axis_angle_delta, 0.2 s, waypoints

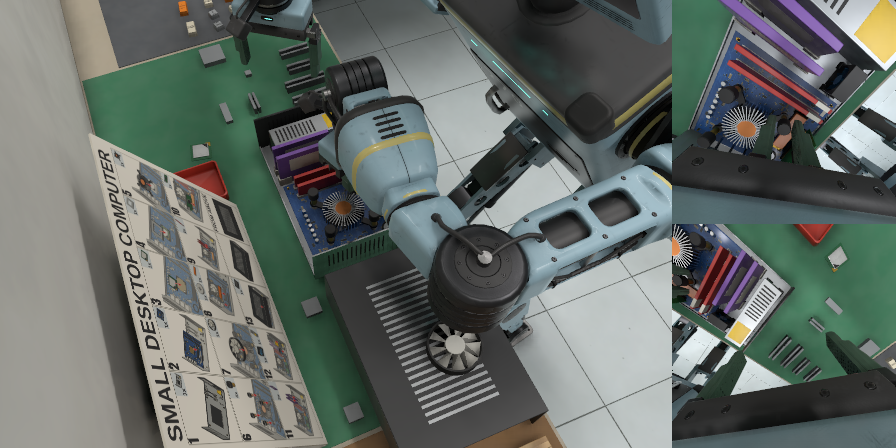R 400 -278 957, 0 0 -100, 70 -71 0, 110. L 376 -75 857, 0 0 -100, -98 -22 0, 23. Base. Camera 668 400 1641, -24 -45 -86, -87 50 -2

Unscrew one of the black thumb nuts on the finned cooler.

right position: 0.0 0.0 0.0
left position: 0.0 0.0 0.0; rotation: -0.06 0.12 -0.99 0.2
